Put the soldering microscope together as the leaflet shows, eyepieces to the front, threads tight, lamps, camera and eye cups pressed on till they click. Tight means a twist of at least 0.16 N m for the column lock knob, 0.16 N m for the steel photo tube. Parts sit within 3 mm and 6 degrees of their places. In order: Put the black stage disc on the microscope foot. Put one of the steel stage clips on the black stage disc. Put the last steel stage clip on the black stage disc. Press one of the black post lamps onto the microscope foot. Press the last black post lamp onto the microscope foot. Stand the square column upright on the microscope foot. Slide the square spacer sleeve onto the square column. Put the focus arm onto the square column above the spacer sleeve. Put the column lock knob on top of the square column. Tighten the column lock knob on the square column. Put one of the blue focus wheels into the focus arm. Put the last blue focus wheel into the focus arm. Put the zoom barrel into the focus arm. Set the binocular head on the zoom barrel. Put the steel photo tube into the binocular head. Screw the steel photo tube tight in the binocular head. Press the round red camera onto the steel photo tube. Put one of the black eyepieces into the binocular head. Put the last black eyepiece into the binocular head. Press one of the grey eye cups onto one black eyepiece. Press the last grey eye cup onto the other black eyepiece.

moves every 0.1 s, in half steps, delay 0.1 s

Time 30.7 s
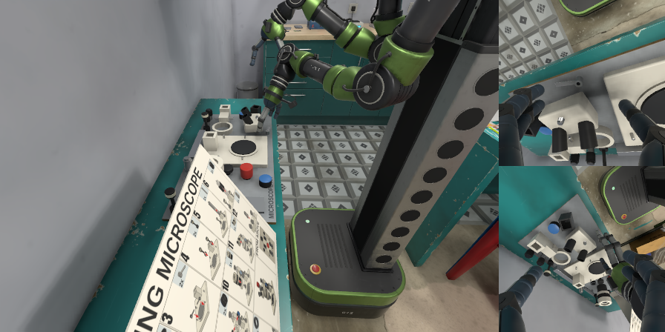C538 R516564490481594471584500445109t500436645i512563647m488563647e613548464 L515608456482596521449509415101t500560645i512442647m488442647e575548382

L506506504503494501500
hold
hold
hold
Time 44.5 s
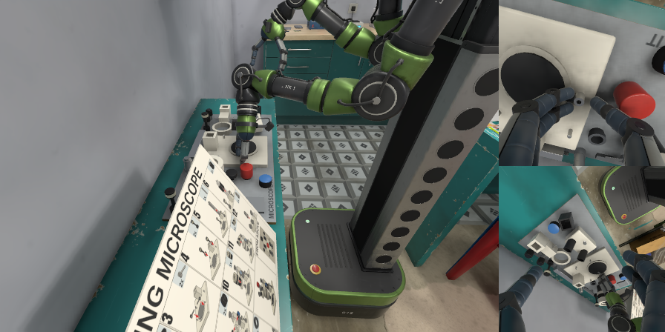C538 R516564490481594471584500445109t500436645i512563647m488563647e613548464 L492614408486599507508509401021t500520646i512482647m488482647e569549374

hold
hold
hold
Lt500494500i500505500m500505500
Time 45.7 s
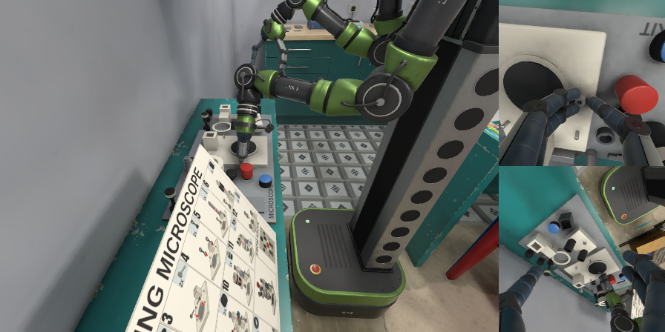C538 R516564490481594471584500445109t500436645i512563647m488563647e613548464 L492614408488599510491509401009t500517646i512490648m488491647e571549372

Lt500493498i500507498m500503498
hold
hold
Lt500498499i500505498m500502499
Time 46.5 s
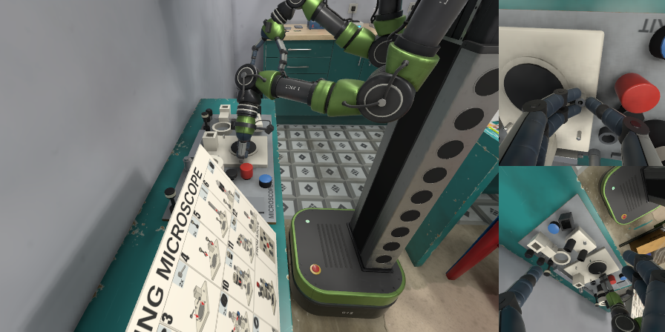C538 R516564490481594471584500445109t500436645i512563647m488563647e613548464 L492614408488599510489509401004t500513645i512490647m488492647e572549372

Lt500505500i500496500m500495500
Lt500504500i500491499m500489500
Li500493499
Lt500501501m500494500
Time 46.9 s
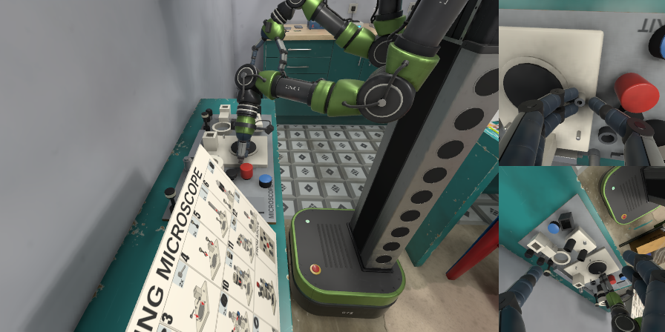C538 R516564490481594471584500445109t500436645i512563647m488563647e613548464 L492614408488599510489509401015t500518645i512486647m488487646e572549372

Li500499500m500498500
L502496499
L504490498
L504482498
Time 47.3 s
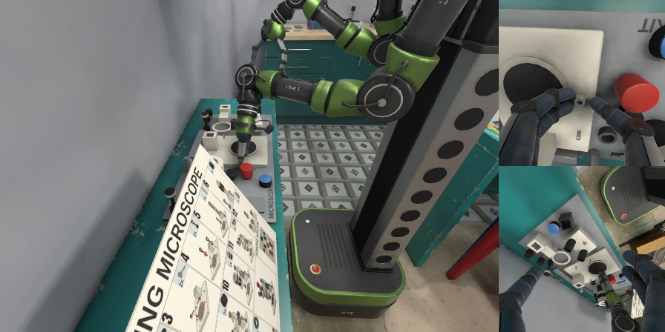C538 R516564490481594471584500445109t500436645i512563647m488563647e613548464 L492614408488599510489509401021t500519646i512481646m488481646e572549372

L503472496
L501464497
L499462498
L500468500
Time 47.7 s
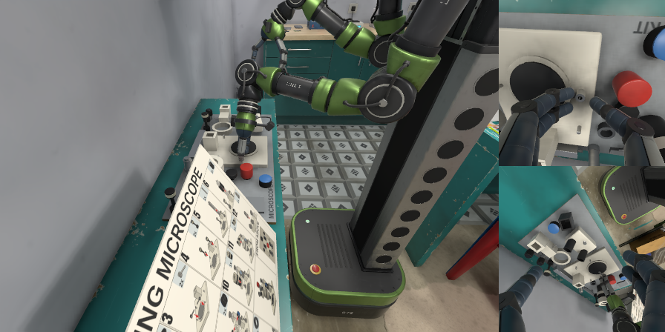C538 R516564490481594471584500445109t500436645i512563647m488563647e613548464 L492610408488599510489509401021t500519646i512481646m488481646e572549372

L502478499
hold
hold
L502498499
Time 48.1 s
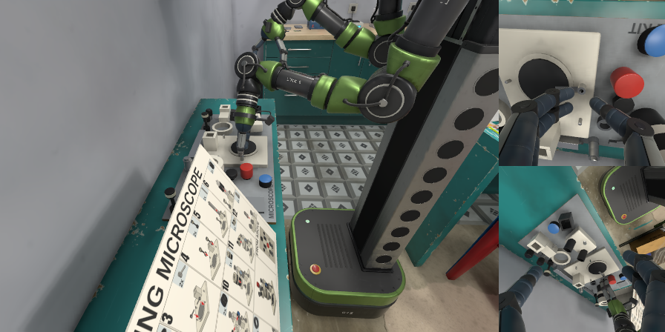C538 R516564490481594471584500445109t500436645i512563647m488563647e613548464 L492606408488599510489509401021t500519646i512481646m488481646e572549372

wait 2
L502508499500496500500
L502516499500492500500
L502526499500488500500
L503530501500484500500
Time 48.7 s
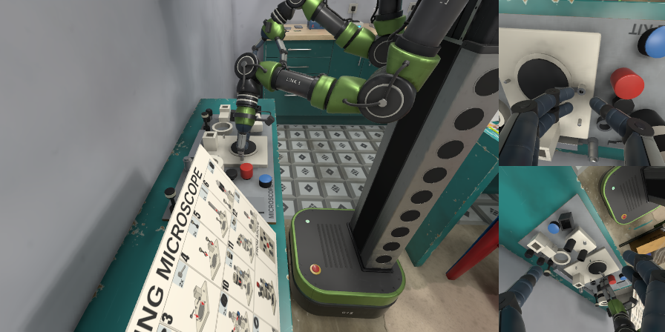C538 R516564490481594471584500445109t500436645i512563647m488563647e613548464 L492607408488599510490509401021t500519646i512481646m488481646e572549372

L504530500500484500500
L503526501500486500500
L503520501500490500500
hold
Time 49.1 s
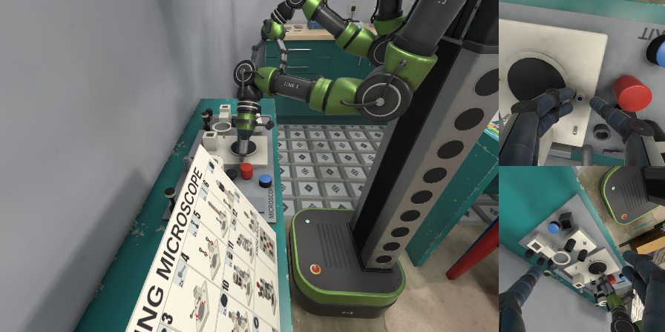C538 R516564490481594471584500445109t500436645i512563647m488563647e613548464 L492612408487599509499509400021t500519646i512481646m488481646e571549373

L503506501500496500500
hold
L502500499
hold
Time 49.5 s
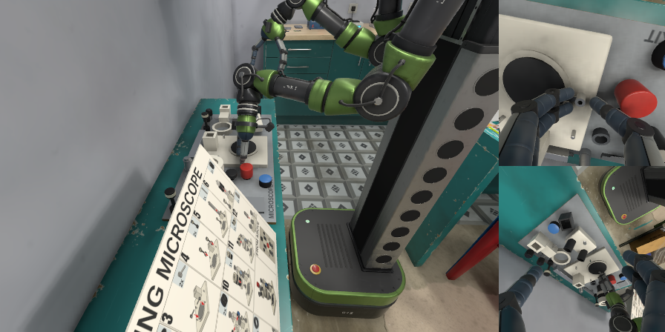C538 R516564490481594471584500445109t500436645i512563647m488563647e613548464 L492613408487599508502509400021t500519646i512481646m488481646e570549373

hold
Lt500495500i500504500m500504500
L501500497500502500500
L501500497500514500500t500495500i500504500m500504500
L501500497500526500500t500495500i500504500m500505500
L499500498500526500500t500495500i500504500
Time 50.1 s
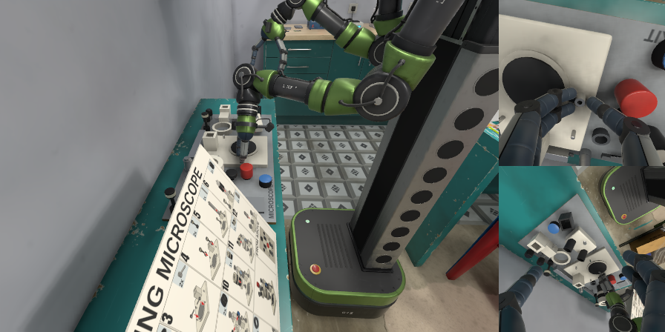C538 R516564490481594471584500445109t500436645i512563647m488563647e613548464 L492614408487599508500508400012t500515646i512485646m488485646e570549373

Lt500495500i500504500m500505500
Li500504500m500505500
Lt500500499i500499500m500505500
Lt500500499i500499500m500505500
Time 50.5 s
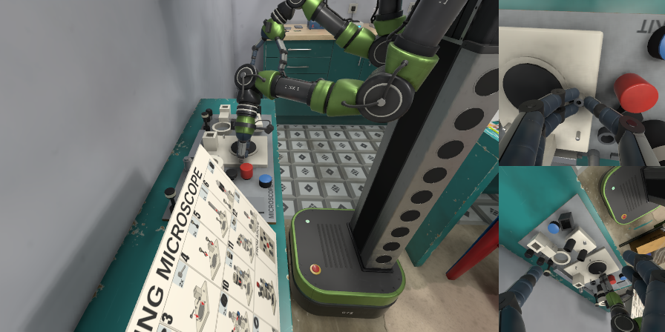C538 R516564490481594471584500445109t500436645i512563647m488563647e613548464 L492614408489599510489508401005t500511646i512488647m488489647e571549372

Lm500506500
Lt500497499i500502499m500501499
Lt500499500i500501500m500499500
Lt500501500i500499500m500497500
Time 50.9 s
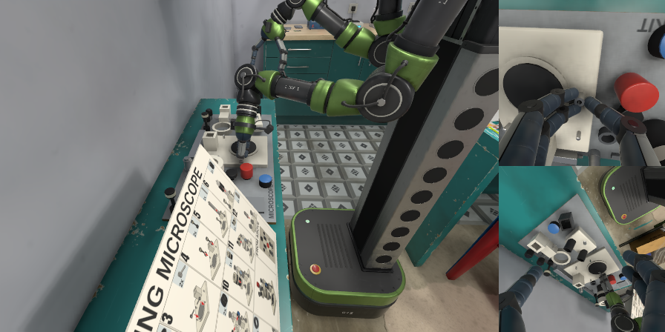C538 R516564490481594471584500445109t500436645i512563647m488563647e613548464 L491614408488599510489508401004t500511646i512487647m488493647e571549372

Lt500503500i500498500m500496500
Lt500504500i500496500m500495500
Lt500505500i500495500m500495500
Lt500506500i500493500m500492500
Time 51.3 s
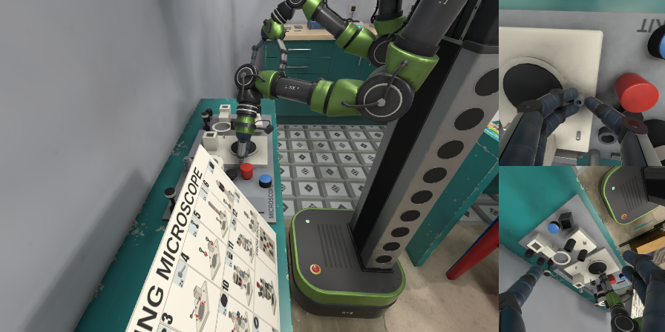C538 R516564490481594471584500445109t500436645i512563647m488563647e613548464 L492614408488599510489508401009t500514646i512486647m488489647e571549372

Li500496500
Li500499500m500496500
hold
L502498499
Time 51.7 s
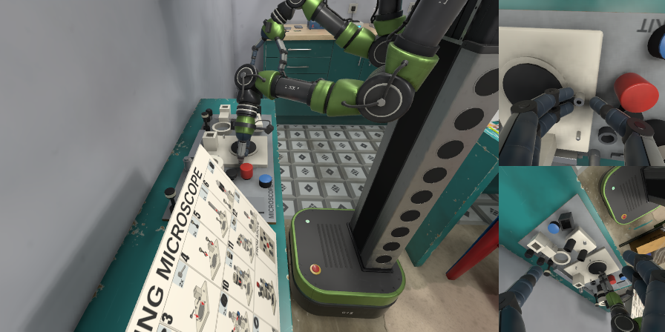C538 R516564490481594471584500445109t500436645i512563647m488563647e613548464 L492614408488599510489508401021t500519646i512481647m488482647e571549372

L502492499
L502482499m500500499
L502470499
L502464499
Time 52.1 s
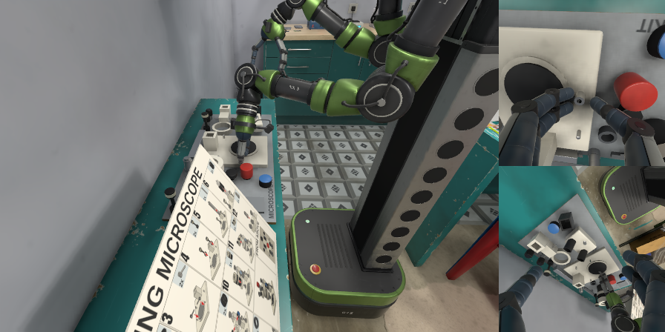C538 R516564490481594471584500445109t500436645i512563647m488563647e613548464 L491613408488599510489508401021t500520646i512481647m488482647e572549372

L502464499
L502470499
L502478499
hold
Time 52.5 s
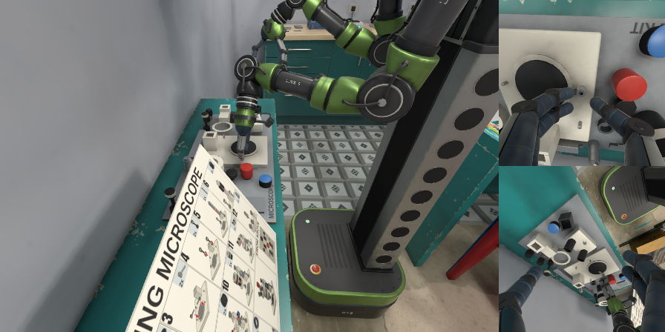C538 R516564490481594471584500445109t500436645i512563647m488563647e613548464 L492607408488599510489508401021t500520646i512481647m488482646e572549372

hold
hold
hold
L502492499t500501500i500499500m500499500
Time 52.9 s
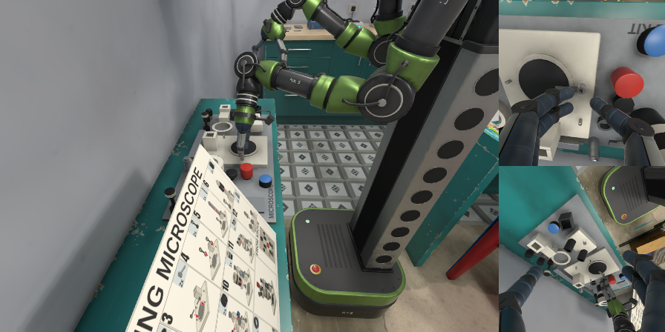C538 R516564490481594471584500445109t500436645i512563647m488563647e613548464 L492606408488599510489508401021t500520646i512481647m488482646e572549372

L502484499
L502476499505496502500
L503474496509490505500
L500478496514478507500
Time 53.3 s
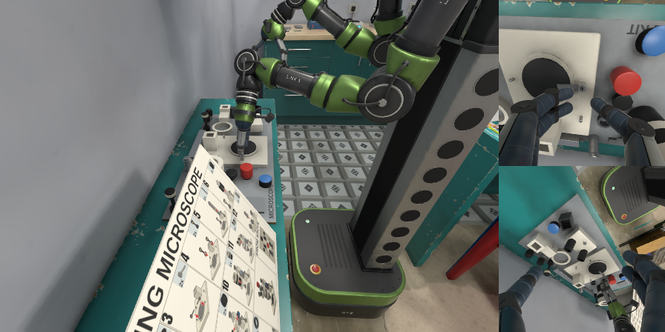C538 R516564490481594471584500445109t500436645i512563647m488563647e613548464 L492604408488599511490510401023t500520646i512480647m488481646e572549372

L497484493519470507500
L491490491521462508500
L486494489521458508500
L481498487520454508500
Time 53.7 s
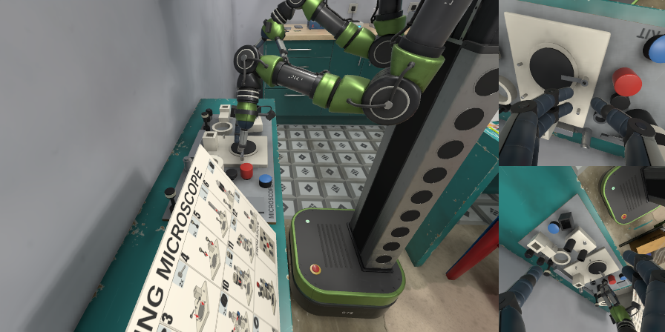C538 R516564490481594471584500445109t500436645i512563647m488563647e613548464 L491601407482597518505519402023t500520646i512480647m488481646e573550370

L478500486517454507500
L475504485517452507500
L473506484516452506500
L471506485516452506500
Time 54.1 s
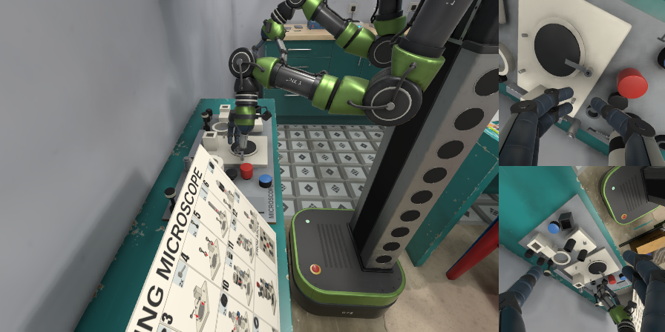C538 R516564490481594471584500445109t500436645i512563647m488563647e613548464 L487602405473594521528529409023t500520646i512480647m488481646e573550370

L468504484515452504500
L467504482513452505500
L466504481512452503500
L465506483512452503500
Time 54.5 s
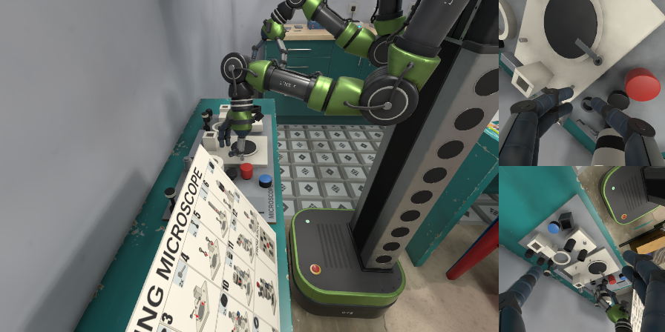C538 R516564490481594471584500445109t500436645i512563647m488563647e613548464 L481603403465591521550537422023t500520646i512480647m488481646e571549370

L465506483512450503500
L465504483512450501500
L465504483512450501500
L465504483511452499500
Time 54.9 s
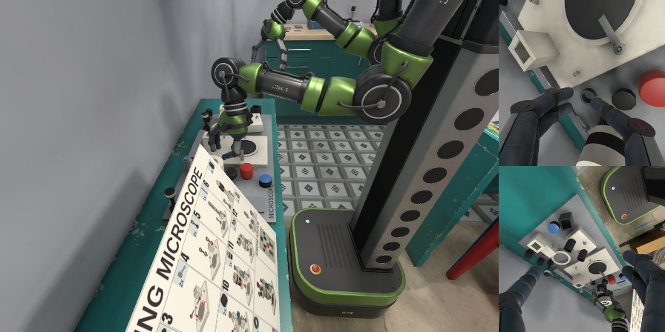C538 R516564490481594471584500445109t500436645i512563647m488563647e613548464 L475604400459590516569542441023t500520646i512480647m488481646e567549370

L463502482511452499500
L465500481511450499500
L465500481510450498500
L466500481510450498500
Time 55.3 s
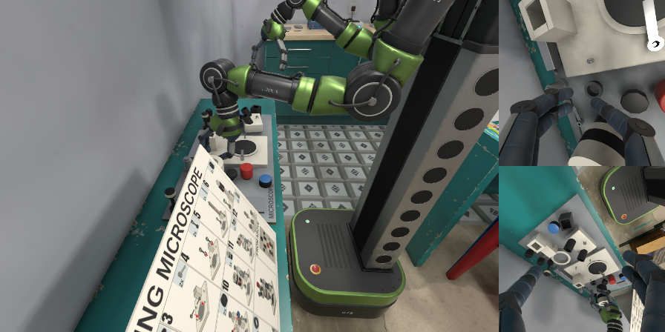C538 R516564490481594471584500445109t500436645i512563647m488563647e613548464 L469604398456589510582545464023t500520646i512480647m488481646e562547371

L466500481509450496500
L468500480509450496500
L467500478508450494500
L467500478508452494500
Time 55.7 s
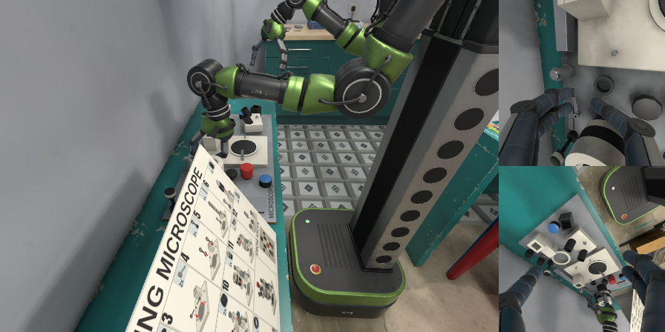C538 R516564490481594471584500445109t500436645i512563647m488563647e613548464 L463604394456590502589544490023t500520646i512480647m488481646e556546372

L466500476507452492500
L468500475506452493500
L471498476505450491500
L475500474506450488500
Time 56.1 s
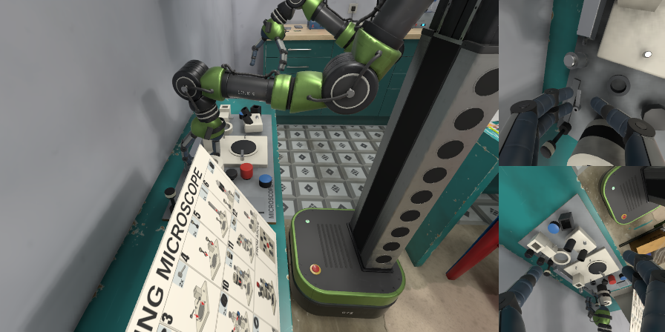C538 R516564490481594471584500445109t500436645i512563647m488563647e613548464 L458605390460592494590540515023t500520646i512480647m488481646e549543372

L475500474506450488500
L478502473506452488500
L480502472505452487500
L482504471504452485500
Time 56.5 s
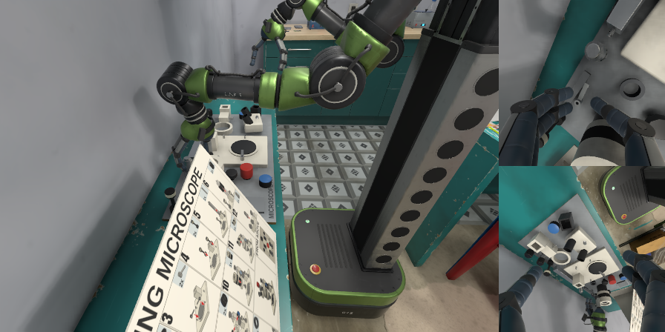C538 R516564490481594471584500445109t500436645i512563647m488563647e613548464 L454605386469594487585534541023t500520646i512480647m488481646e542540371

L484506470504452485500
L488508470503454483500
L493510470503458483500
L496512473504462485500
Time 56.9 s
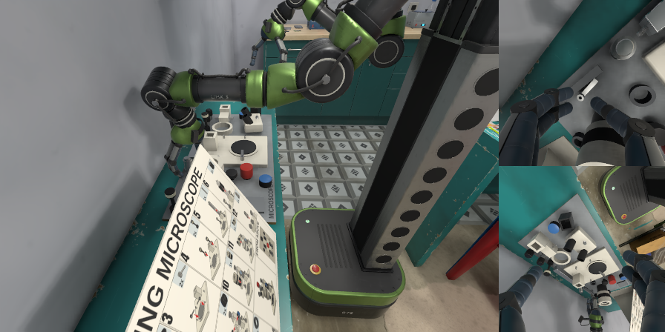C538 R516564490481594471584500445109t500436645i512563647m488563647e613548464 L452607382482597482574526562023t500520646i512480647m488481646e535536370

L500512478502468486500
L502510481501474488500
L503508483502478490500
L503506488501484493500
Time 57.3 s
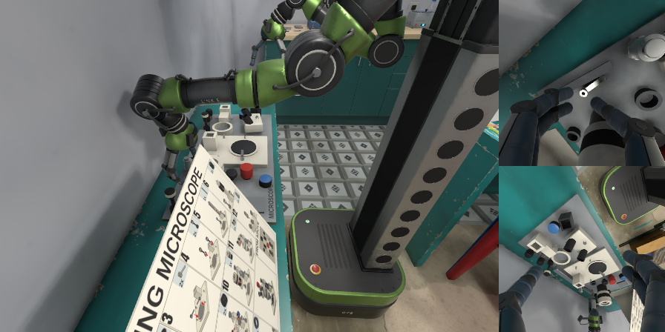C538 R516564489481594471584500445109t500436645i512563647m488563647e613548464 L451609378492598481564520574023t500520646i512480647m488481646e529532368

L502504490
L502502495501494497500
L503500496
hold
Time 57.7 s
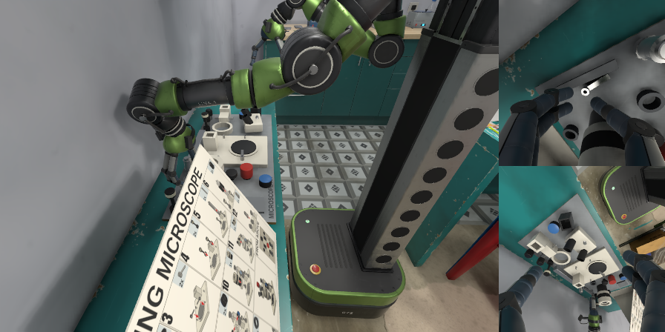C538 R516564489481594471584500445109t500436645i512563647m488563647e613548464 L452610377496598481560517578023t500520646i512480647m488481646e527531367

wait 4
L503498501
hold
hold
L503504501507500501500
L504512500512498503500
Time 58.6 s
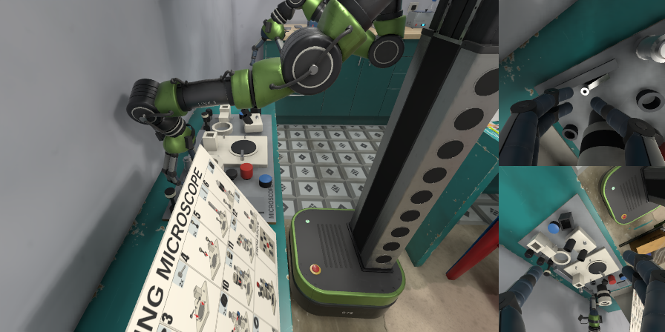C538 R516564489481594471584500445109t500436645i512563647m488563647e613548464 L452610377497598481560517578023t500520646i512480647m488481646e527531367

L505520497519498502500
L505526497523496502500
L504528498
L504530498
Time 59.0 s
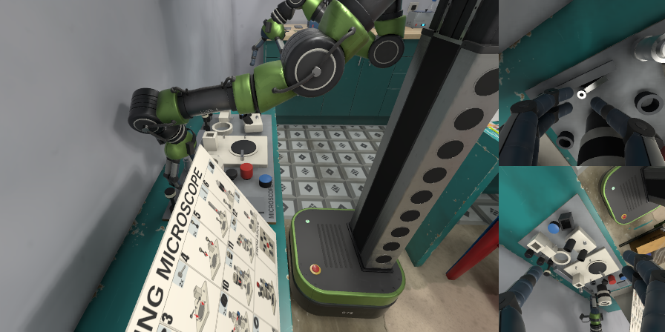C538 R516564489481594471584500445109t500436645i512563647m488563647e613548464 L452613377496600491558510581023t500520646i512480647m488481646e527531365

L502524499504500500500
L502518499
hold
hold
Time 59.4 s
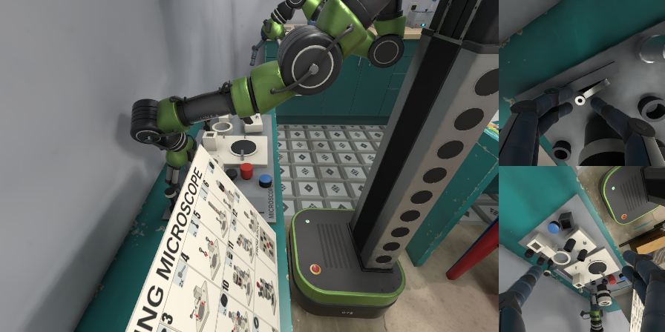C538 R516564489481594471584500445109t500436645i512563647m488563647e613548464 L452617377496600494558507581023t500520646i512480647m488481646e526529364

hold
hold
L503502501
hold
L502502499
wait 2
Li500500501
L504502500
hold
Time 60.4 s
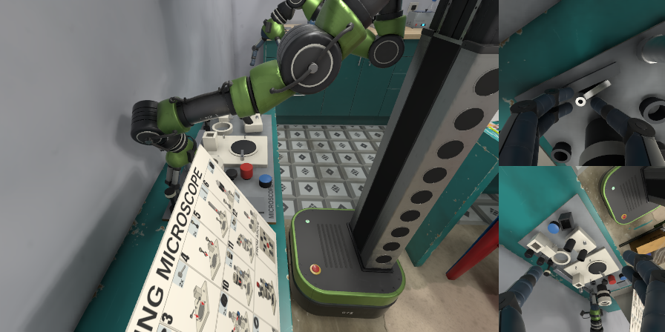C538 R516564489481594471584500445109t500436645i512563647m488563647e613548464 L452618376496600494558507581022t500520646i512481646m488481646e525529364

hold
L504502500498498505500i500499501
L505500502496498511500
L505500502494496512500
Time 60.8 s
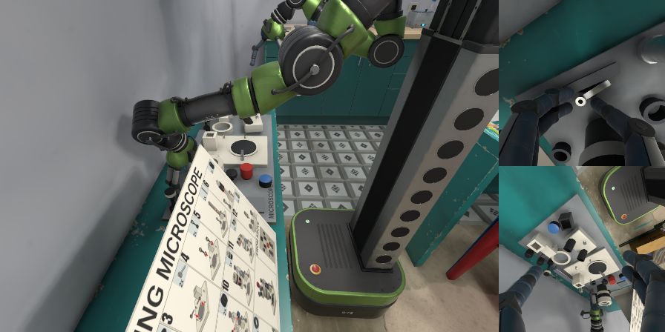C538 R516564489481594471584500445109t500436645i512563647m488563647e613548464 L452618376494600494558509581022t500520646i512481646m488481646e526530364

L507498501496498511500
L504498500497498508500
Li500499500
hold
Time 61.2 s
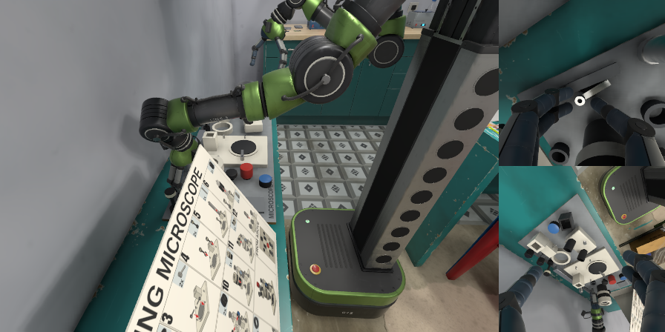C538 R516564489481594471584500445109t500436645i512563647m488563647e613548464 L453618377489599491556513582023t500520646i512480647m488481646e531534365

Li500500499
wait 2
Lt500495500i500505500m500504500
Li500504500
Lt500495500i500504500m500504500
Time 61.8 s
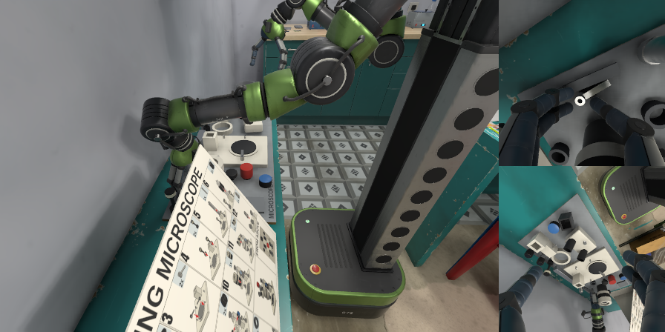C538 R516564489481594471584500445109t500436645i512563647m488563647e613548464 L453618377488599491556514582019t500518646i512482646m488482646e532534365

Lt500495500i500505500m500504500
Lt500495500m500504500
Lt500494500i500504500m500504500
Lt500494500i500505500m500504500
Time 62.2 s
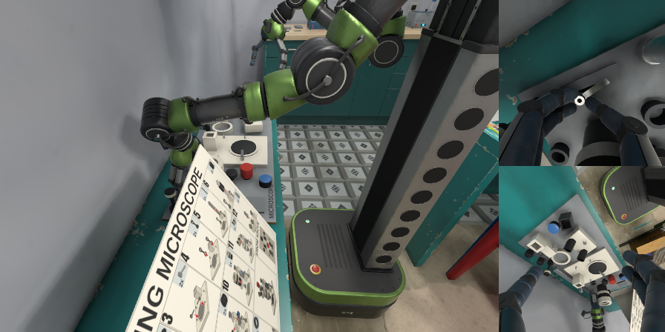C538 R516564489481594471584500445109t500436645i512563647m488563647e613548464 L453618377488599491556514582008t500512646i512487647m488487646e532534365

Lt500499500i500501500m500504500
L502496499m500505500
L502492499t500501499i500500499m500505500
L504484498m500505500
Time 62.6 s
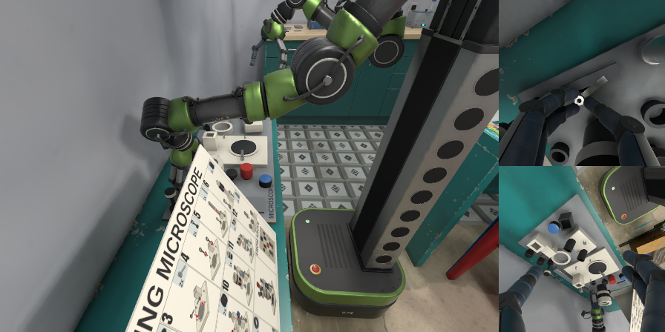C538 R516564489481594471584500445109t500436645i512563647m488563647e613548464 L453617377488599491556514582005t500511646i512487647m488491647e532534365

L504476498t500496498i500502499m500501499
L504472498t500493498i500505499m500502499
L502476499m500501499
L500482500t500499501i500502501m500502501
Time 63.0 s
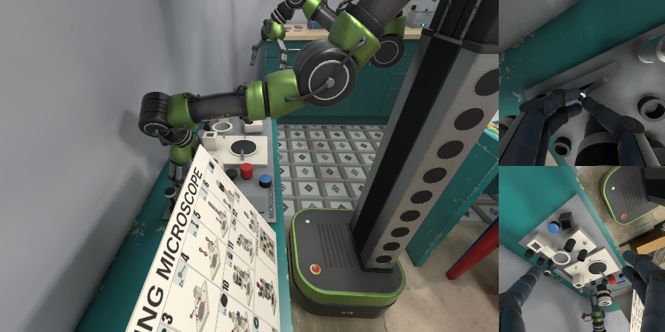C538 R516564489481594471584500445109t500436645i512563647m488563647e613548464 L453614376488599491556514582000t500507644i512490646m488494646e534535365

Lt500499502i500503501
Lt500499501i500503500
Lt500499499i500501499m500502499
Lt500496498i500503499m500504498
Lt500494498i500504499m500505498
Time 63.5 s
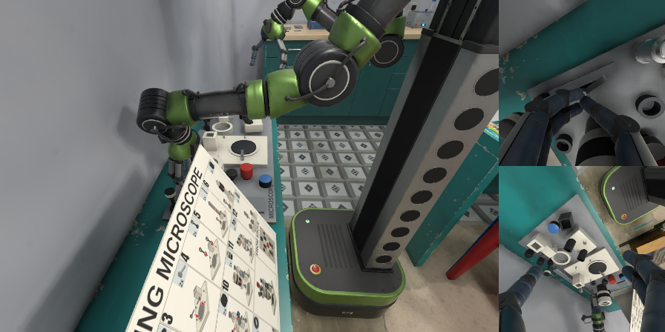C538 R516564489481594471584500445109t500436645i512563647m488563647e613548464 L453612376488599491556514582000t500506645i512494646m488495647e534535365

hold
Lt500497498i500502499m500503498
Lt500504500i500497500m500497500
Lt500511500i500491500m500490500
Lt500512501i500490501m500489500
Lm500491500
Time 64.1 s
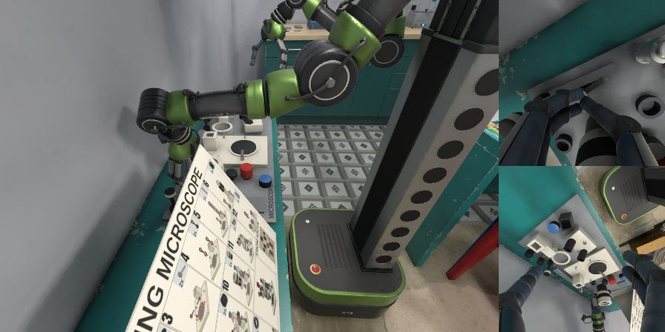C538 R516564489481594471584500445109t500436645i512563647m488563647e613548464 L453612376488599491556514582000t500508645i512492646m488493646e534535365

hold
Li500498500
hold
L502502499501498497500
L502504499502494495500
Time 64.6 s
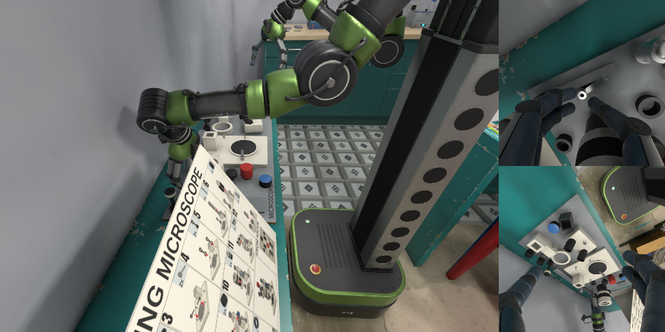C538 R516564489481594471584500445109t500436645i512563647m488563647e613548464 L453612376488599491556514582015t500517646i512484647m488484646e534535365

L501510497505490491500
L499516498509484487500
L499518498509484487500
L499518498
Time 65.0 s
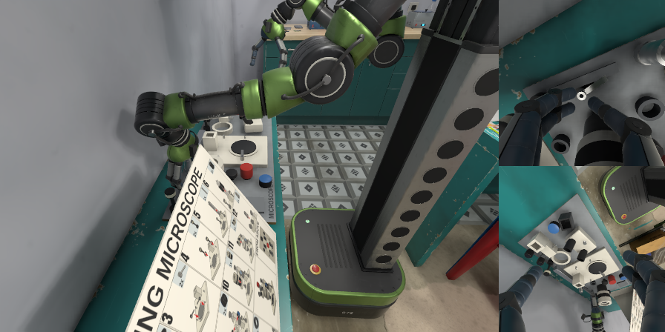C538 R516564489481594471584500445109t500436645i512563647m488563647e613548464 L453614376493599493552510585015t500517646i512484647m488484646e531533364

L500512500
L502508499
hold
hold
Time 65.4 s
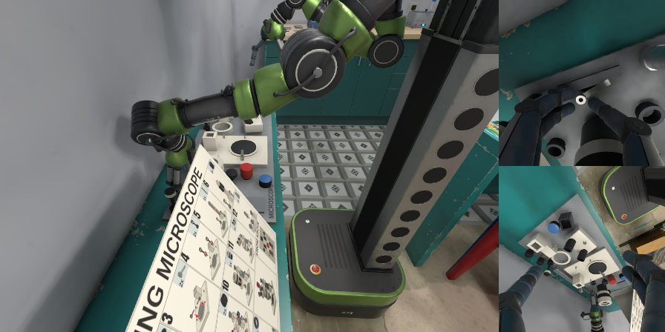C538 R516564489481594471584500445109t500436645i512563647m488563647e613548464 L452617376497600495549505587015t500517646i512484647m488484646e527531363

hold
hold
L503500501t500495500i500505500m500505500
L501500502
Lt500495500i500505500m500505500
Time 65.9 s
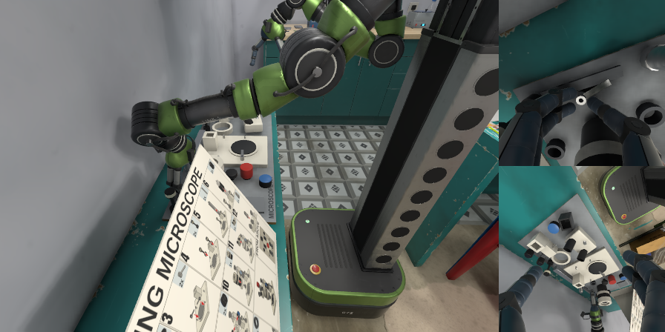C538 R516564489481594471584500445109t500436645i512563647m488563647e613548464 L452617376497600495549505587011t500515646i512486647m488486647e527530363

Lt500497499i500502499m500502499
Lt500494497i500504498m500504498
Lm500503499
Lt500496499
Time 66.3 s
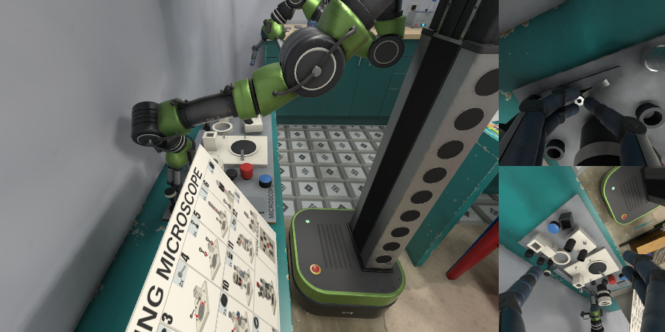C538 R516564489481594471584500445109t500436645i512563647m488563647e613548464 L452617376497600495549506587004t500510645i512489646m488490646e526530363

Li500504499
hold
Lt500498499i500503499
hold
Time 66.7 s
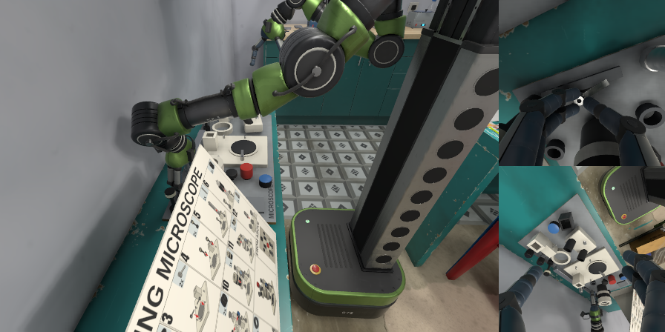C538 R516564489481594471584500445109t500436645i512563647m488563647e613548464 L452617376497600495549506587003t500510645i512489646m488490646e526530363

hold
L505498502
L506498504
L512500507
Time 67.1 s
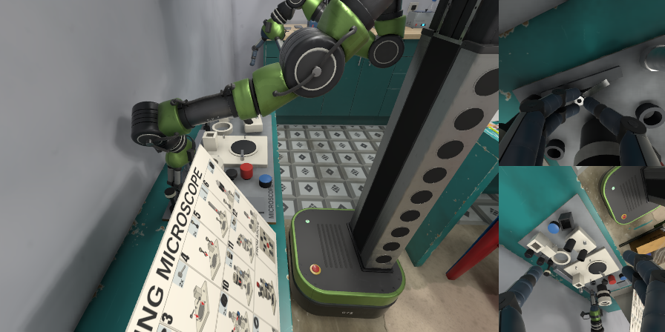C538 R516564489481594471584500445109t500436645i512563647m488563647e613548464 L452617376497600495549506587003t500511645i512489646m488490646e527530363

L514500511
L517500512
L518498514
L519500513
